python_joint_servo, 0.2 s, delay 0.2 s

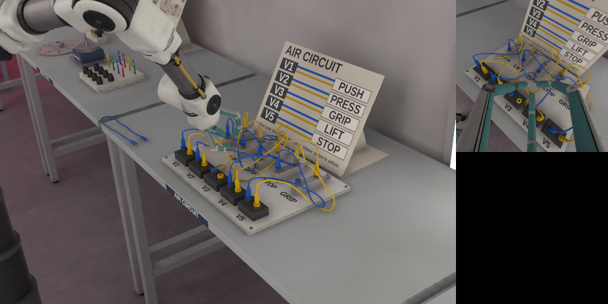R joints 33 114 -85 113 -74 -5 -85, 377 -555 160, 67 -3 -74, -27 -94 -20, 23, tips 0 -18 200, 16 9 199, -15 9 200. Torso joints 518. Base. Camera -893 -1239 902, 77 42 -48, 44 -89 -7
arm.servo_j([0.583, 1.993, -1.491, 1.976, -1.289, -0.083, -1.481])
arm.gripper.move(0.023)
arm.move_thumb(0.000, -0.018, 0.200)
arm.move_index(0.016, 0.009, 0.199)
arm.move_middle(-0.015, 0.009, 0.200)
torso.move(0.518)
base.move(0.000, 0.000, 0.000)

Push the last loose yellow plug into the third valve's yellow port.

arm.servo_j([0.612, 1.857, -1.178, 1.787, -1.382, 0.629, -1.302])
